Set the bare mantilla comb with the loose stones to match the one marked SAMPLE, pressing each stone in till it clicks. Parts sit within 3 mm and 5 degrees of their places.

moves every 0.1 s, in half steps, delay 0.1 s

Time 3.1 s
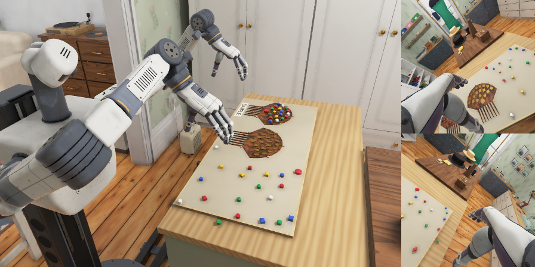C531 R502604424500600500592500461096t515488623i521606624m504606625r487607622l472604602e443575361 L524606531500600500408500539096t515512623i521394624m504394625r487393622l472396602e457619572

hold
B500504500
B500514500
B500529500
B500544500
B500555501
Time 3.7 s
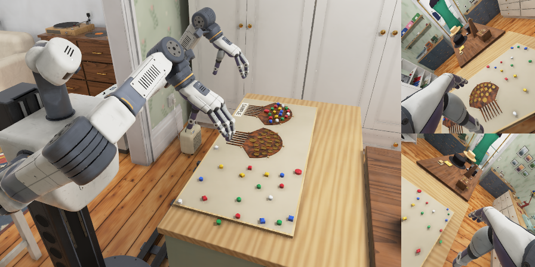C531 R505604432500600501592500461096t515488623i521606624m504606625r487607622l472604602e447575370 L527606539500600501408500539096t515512623i521394624m504394625r487393622l472396602e461619581

B500561501
B500564500
B500563500
B500556500
B500547501
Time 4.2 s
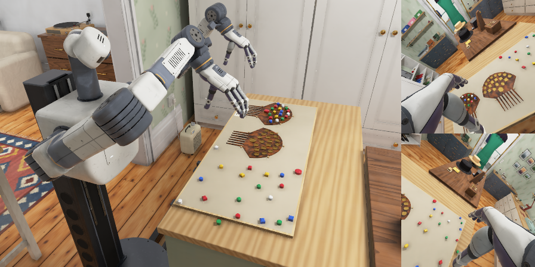C531 R518604464500600500592500461096t515488623i521606624m504606625r487607622l472604602e459575399 L540607570500600500408500538096t515512623i521394624m504394625r487393622l472396602e473619610

B500535500
B500522500
hold
hold
hold
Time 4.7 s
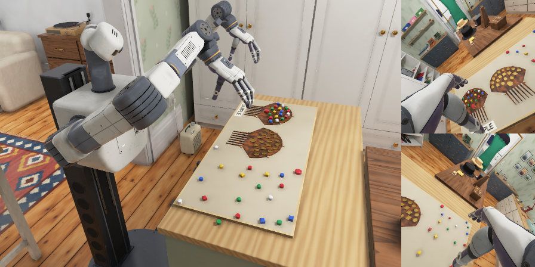C531 R522604472500600500592500461096t515488623i521606624m504606625r487607622l472604602e463575409 L544606579500600500408500538096t515512623i521394624m504394625r487393622l472396602e477619620

hold
hold
hold
hold
hold
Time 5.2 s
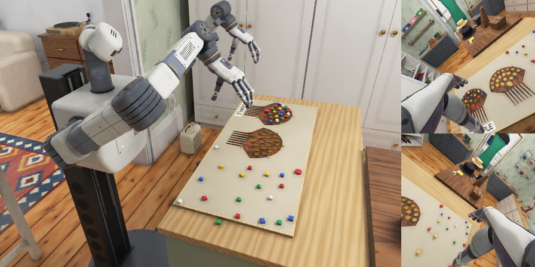C531 R522604472500600500592500461096t515488623i521606624m504606625r487607622l472604602e463575409 L544606579500600500408500538096t515512623i521394624m504394625r487393622l472396602e477619619

hold
R500494500e500494500 L500494500e500494500
R500480502e500480500 L500482502e500480500
R500462500e500462500 L500462500e500462500
R500448500e500450502 L500448500e500448500
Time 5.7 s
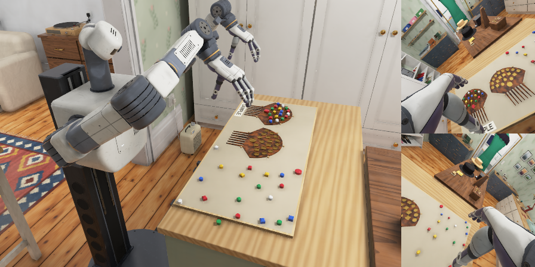C531 R522599472500600500592500461096t515488623i521606624m504606625r487607622l472604602e463572409 L544602579500600500408500538096t515512623i521394624m504394625r487393622l472396602e477616619

R500438500e497446503 L498436500e500438500
R500444500e497450503 L500442500e500444500
R500452500e500454500 L500452500e500452500
R500454500e500454498 L502456500e500454500
R500452500e500452498 L500454500e500454500
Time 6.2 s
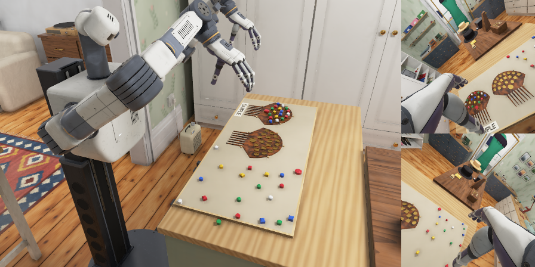C531 R522588472500600500592500462096t515488623i521606624m504606625r487607622l472604602e463560409 L544590579500600500408500538096t515512623i521394624m504394625r487393622l472396602e477603619

R500452500e500450500 L500452500e500452500
R498454500e500452498 L498454500e500454500
R500462500e503454497 L500462500e500462500
R500476500e503470497 L500478500
R502492500 L502492500
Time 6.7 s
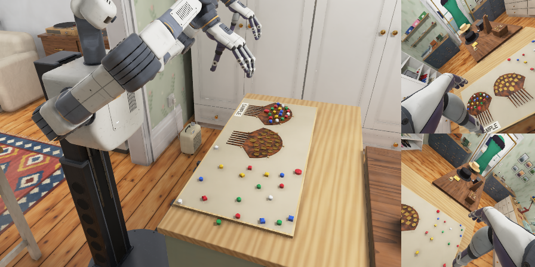C531 R521578472500600500592500461096t515488623i521606624m504606625r487607622l472604602e463549409 L543581579500600500408500538096t515512623i521394624m504394625r487393622l472396602e477593619

hold
hold
hold
hold
E497501
E481504
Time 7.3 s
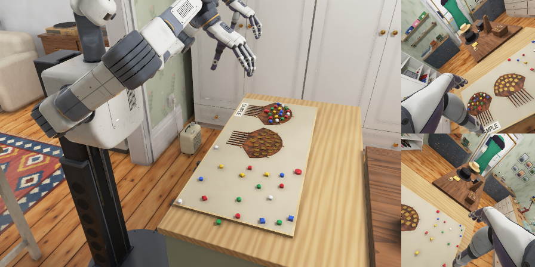C531 R522578472500600500592500461096t515488623i521606624m504606625r487607622l472604602e463549409 L544581579500600500408500538096t515512623i521394624m504394625r487393622l472396602e477593619

E458509
E442512
E445511
hold
hold
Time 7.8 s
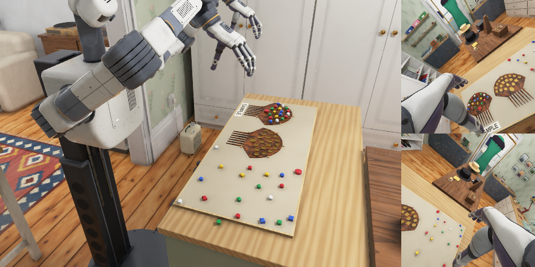C531 R522578472500600500592500461096t515488623i521606624m504606625r487607622l472604602e463549409 L544581579500600500408500538096t515512623i521394624m504394625r487393622l472396602e477593619

hold
hold
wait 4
L502506498
L506516496500498500500
L512528492500494502500
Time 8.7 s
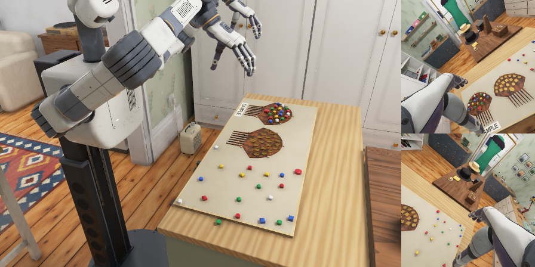C531 R522578472500600500592500461096t515488623i521606624m504606625r487607622l472604602e463549409 L544581579500600500408500538096t515512623i521394624m504394625r487393622l472396602e477594619

L515540485500492502500
L519552479500492504500e506526498
L523562471500494502500e512532494
L526566461500494502500e516536491
L524572451e514536491
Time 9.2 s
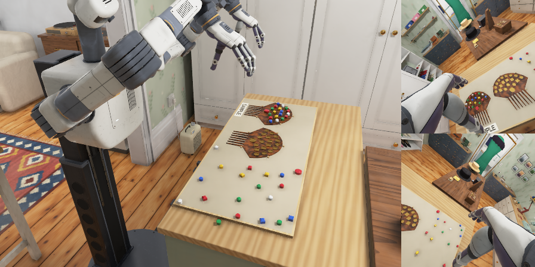C531 R522578472500600500592500461096t515488623i521606624m504606625r487607622l472604602e463549409 L548592574498600500406498533096t515512623i521394624m504394625r487393622l472396602e478600619

L522574441e519540487
L519572433e521538485
L517570425500502500500e527536481
L513562421500504498500e523530483
L507554424498506498500e525528481
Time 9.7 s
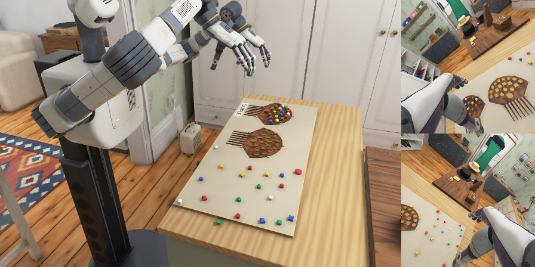C531 R522578472500600500592500461096t515488623i521606624m504606625r487607622l472604602e463549409 L553609560497600501406497533096t515512623i521394624m504394625r487393622l472396602e484607615

L503546428498508496500e523524481
L499536436498508496500e521520483
L498526448500506496500e517512485
L499518464500504498500e512504492
L499510480e506502496
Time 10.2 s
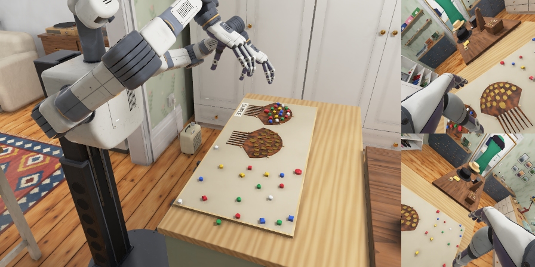C531 R522578472500600500592500461096t515488623i521606624m504606625r487607622l472604602e463549409 L553618544500600500407500538096t515512623i521394624m504394625r487393622l472396602e488611611

Le502502498
hold
hold
hold
hold
Li499500500m500504500
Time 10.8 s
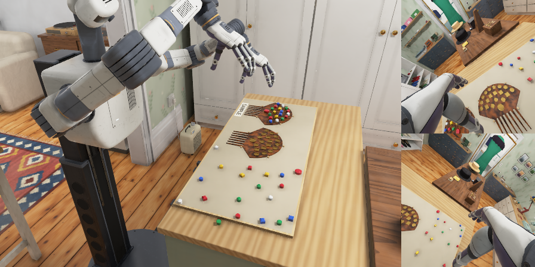C531 R522578472500600500592500461096t515488623i521606624m504606625r487607622l472604602e463549409 L553619543500600500408500538096t515512623i521394624m504394625r487393622l472396602e489612611

Li498500500m500524497r500516501l500505502
Li496500500m501550480r500543492l502529507
Li495500500m502553456r502561465l506557491
Lm502532458r503546448l507557463
Lm501511476l504530455
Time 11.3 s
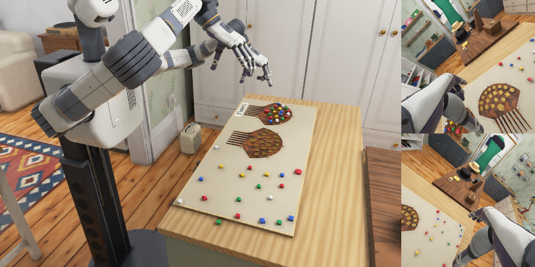C531 R522578472500600500592500461096t515488623i521606624m504606625r487607622l472604602e463549409 L553619543500600500408500538072t515512623i516396624m506454585r489458587l478455592e489612611

Lm500502493r501503482l500506469
Lm500501495l500500491
R500500498 Lt500497501i500503501r500499496l501500496
R491500484e485492485 L504510488500502500500t500488501i500512501
R481500467e469482467 L507522474500504500500t500489501i500512501
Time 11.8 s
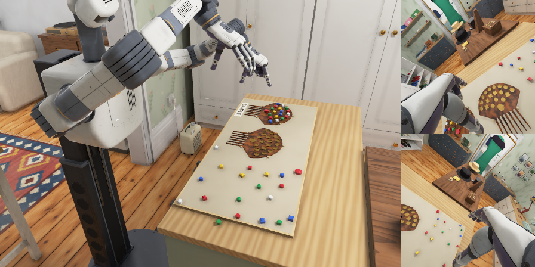C531 R521578472500600500592500462096t515488623i521606624m504606625r487607622l472604602e462549408 L553619543500600500408500538063t515508624i515402626m506456575r490460567l479461561e489612611

R464500441e454484442 L512538451500508500500t500488500i500510499
R451498420 L515548437500510500500t500489500i500510500
R442500402 L519560423500512500500t500488500i500511500
R440498394 L521566417500512500500t500487500i500512500
R435500391 L520570413500512500500t500489500i500511500
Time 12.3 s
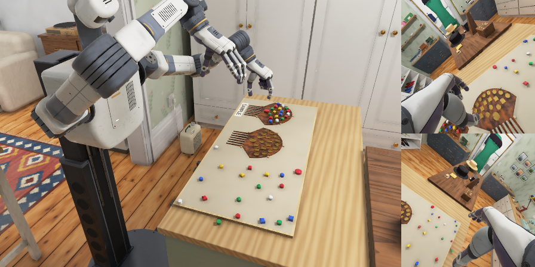C531 R510578454500600500592500462096t515488623i521606624m504606625r487607622l472604602e450549390 L557631528500600500411500546034t515488624i515421626m506456575r490460566l479461560e497622601

R433500391 L520572413500512500500t500490500i500512500
R434500393 L520570413500512498500t500491500i500508500
R433500391 L520570413500512498500t500491500i500506500
R433500391e403538424 L522570413500514498500t500494499i500509498m500500499r500500499l500500499
R433500391e399540432 L523570415500514500500t500499500i500502500m500500499
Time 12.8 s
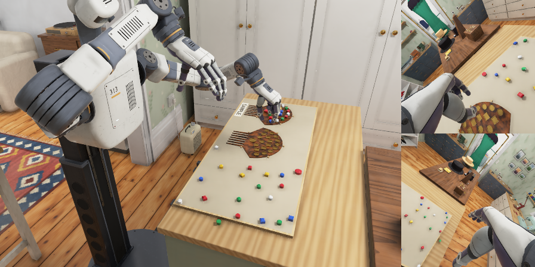C531 R493578426500600500592500462096t515488623i521606624m504606625r487607622l472604602e430557370 L562649506500600500417500556011t515473624i515437625m506457574r490460566l479461559e503634586

R433500391e395544440 L522570413498512500500t500492498i501509498
R433500391e396550448 L520570413498512500500t502479494i503519493m500500497r500500497l500499498
R435500391 L521570415500512498500t500499500i500501500m500500501r500500501l500500501
R435498391 L521570415500514498500t499507502i498489503l500500501
R435500391 L519566421500512498500r500500502
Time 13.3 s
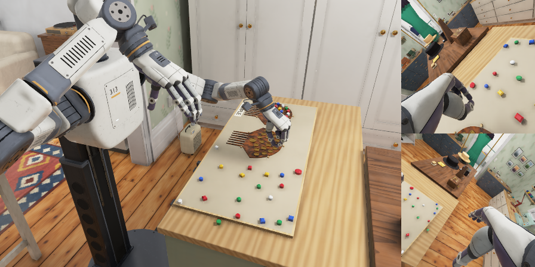C531 R479578402500600500592500462096t515488623i521606624m504606625r487607622l472604602e406569358 L567664488500600500422500563004t515468623i516441624m506457574r490460566l479461559e507642570

R433500391 L517558429498510500500i499494501
R433500391 L514546443500508500500
R433500391 L512534457
R438500400 L507524476500504498500
R444500410 L504522490
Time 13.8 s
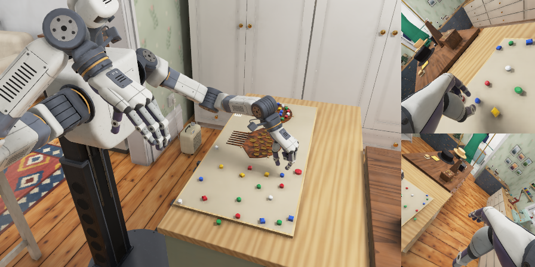C531 R464578377500600500592500462096t515488623i521606624m504606625r487607622l472604602e385582355 L570674475500600500426500568011t515472624i515435625m506456575r490460566l479461560e508645559

R457500430 L500516500
R470500447
R483500471
hold
hold
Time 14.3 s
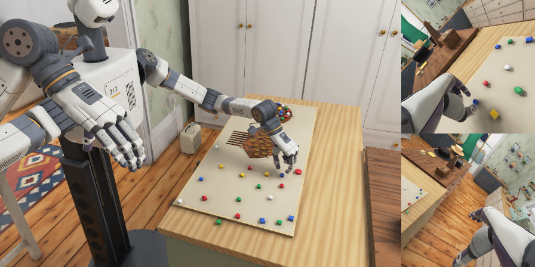C531 R457578366500600500592500462096t515488623i521606624m504606625r487607622l472604602e377586356 L570676475500600500427500568011t515472624i515435625m506456575r490460566l479461560e508646559

hold
hold
R500500500 L500514500
L498526498
L498532498
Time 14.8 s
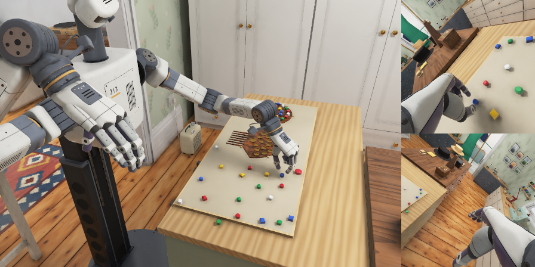C531 R457578366500600500592500462096t515488623i521606624m504606625r487607622l472604602e377586356 L570679475500600500427500568011t515472624i515435625m506456575r490460566l479461560e507647559

L500524498t500495500i500505500
L500516500
Lt500495500i500505500
L500502500t500496500i500505500
Lt501498499i501504499
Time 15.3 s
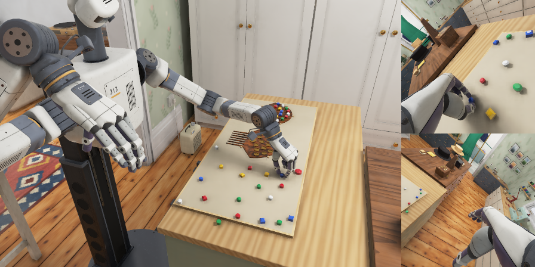C531 R457578366500600500592500461096t515488623i521606624m504606625r487607622l472604602e377586356 L570682475500600500427500568004t515467625i515439626m506457575r490460566l479461560e506648559

L500502500t501493498i501509497m500500497r500500498l500500498
Lt501487496i502513495r500500497l501500497
Lt501486495m500500497r500500497
L500494500t501485495i502513495m500500497r500500497l501499497
L500480500m500500497r500500497
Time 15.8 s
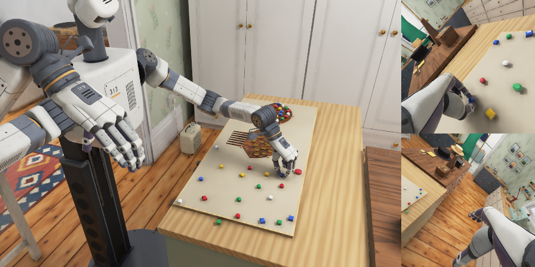C531 R457578366500600500592500461096t515488623i521606624m504606625r487607622l472604602e377586356 L570682475500600500427500568002t515466624i516441625m506456571r490460563l479461556e506648559

L500466510t502486496m500500497r500500497l500500498
L501460526m500500497r500500497l500500498
L500466552
L501474576m500500497r500499497l500499498
L500486598
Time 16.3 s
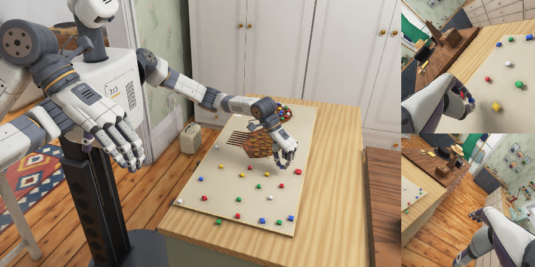C531 R457578366500600500592500461096t515488623i521606624m504606625r487607622l472604602e377586356 L570674483500600500427500568003t515466624i516441625m506456567r491460558l479460553e506645566

L503494610m500500497l500499498
L501498618r499499499
L501498620
L501500620m500499499r499499499
L503500618
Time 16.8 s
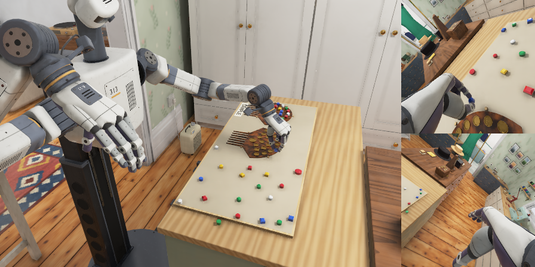C531 R457578366500600500592500461096t515488623i521606624m504606625r487607622l472604602e377586356 L570674510500600500427500568003t515466624i516441625m507456563r490459556l478459551e498640587

L503500618
L503500618r500498499l500499500e459450578
L501500620
L501500620
L501502614
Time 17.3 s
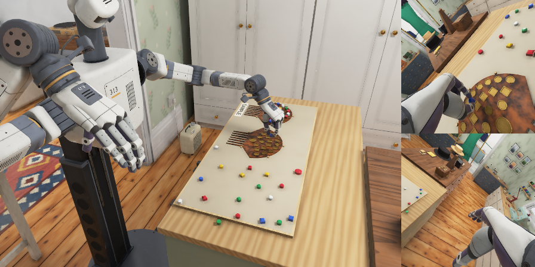C531 R457578366500600500592500462096t515488623i521606624m504606625r487607622l472604602e377586356 L571673538500600500427500568003t515466624i516441625m507455563r490457556l478458551e489629605

L502508602
L501514584
L502520560
L501522536
L501522516
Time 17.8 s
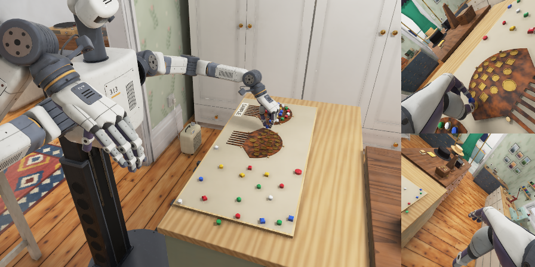C531 R457578366500600500592500461096t515488623i521606624m504606625r487607622l472604602e377586356 L571677556500600500427500568003t515466624i516441625m507455563r490457556l478458551e483622612

L500518504
hold
hold
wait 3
L500504500
L500508500
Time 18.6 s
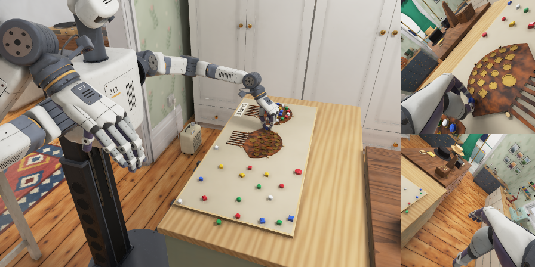C531 R457578366500600500592500461096t515488623i521606624m504606625r487607622l472604602e377586356 L571679556500600500427500568003t515466624i516441625m507455563r490457556l478458551e483622612

L500512500
L500512500
L500510500
L500510500
hold
